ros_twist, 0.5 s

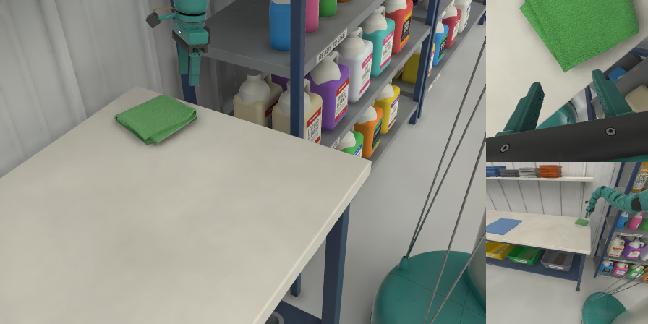R 749 -246 124, 16 9 -98, 24 -97 -5, 60. Camera 831 920 769, -13 -77 -62, -98 21 -5

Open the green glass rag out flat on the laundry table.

twist: {linear: {x: 0.081, y: 0.088, z: -0.081}, angular: {x: 0.11, y: -0.32, z: 0.39}}
gripper: {position: 0.047}
